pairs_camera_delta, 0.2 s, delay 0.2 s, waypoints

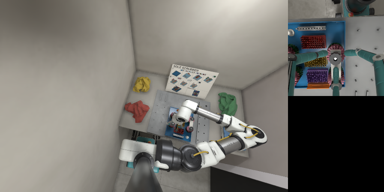R 250 234 983, 1 40 92, -68 -67 30, 46, tips 0 -30 199, 26 15 199, -25 15 199. Base. Camera 1909, -1 -40 -92

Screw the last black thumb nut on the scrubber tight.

position x=+0 y=+0 z=+0 rotation rx=-0.1 ry=-0.5 rz=-1.4 thumb thumb_x=+0 thumb_y=+0 thumb_z=+0 index index_x=+0 index_y=+0 index_z=+0 middle middle_x=+0 middle_y=+0 middle_z=+0 | base forward=+0 left=+0 turn_left=+0.0
